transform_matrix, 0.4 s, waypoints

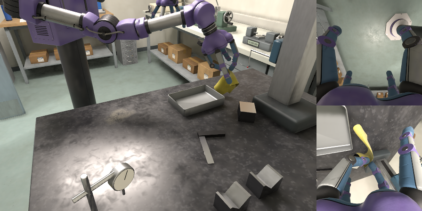R 889 2 157, 51 9 -86, 85 10 52, 0, tips 0 -12 176, 123 0 175, 1 8 174, -116 0 177. L 444 406 243, 0 0 -100, 0 -100 0, 195, tips 0 110 179, 110 0 179, 0 -110 179, -110 0 179. Camera 955 -931 528, -34 77 -53, 92 39 -2
right matrix: -0.136 0.850 0.509 0.889 0.990 0.102 0.093 0.002 0.027 0.517 -0.856 0.157; gripper: 0.000; thumb: 0.000 -0.012 0.176; index: 0.123 0.000 0.175; middle: 0.001 0.008 0.174; ring: -0.116 0.000 0.177
left matrix: 1.000 0.000 0.000 0.444 0.000 -1.000 0.000 0.406 0.000 0.000 -1.000 0.243; gripper: 0.195; thumb: 0.000 0.110 0.179; index: 0.110 0.000 0.179; middle: 0.000 -0.110 0.179; ring: -0.110 0.000 0.179

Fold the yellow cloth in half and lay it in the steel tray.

right matrix: -0.135 0.850 0.509 0.889 0.990 0.102 0.093 0.002 0.027 0.517 -0.856 0.158; gripper: 0.001; thumb: 0.000 -0.004 0.172; index: 0.130 0.000 0.170; middle: 0.000 0.000 0.169
left matrix: 1.000 0.000 0.000 0.444 0.000 -1.000 0.000 0.405 0.000 0.000 -1.000 0.243
